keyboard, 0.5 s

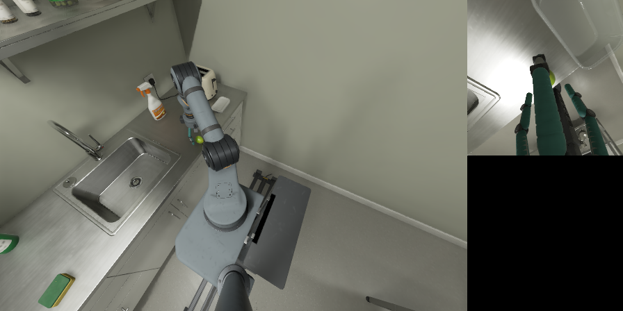R -230 800 650, 0 100 0, 49 0 87, 97. Base. Camera 847, 0 84 54, 100 0 0

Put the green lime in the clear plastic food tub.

> d1 f18 x55
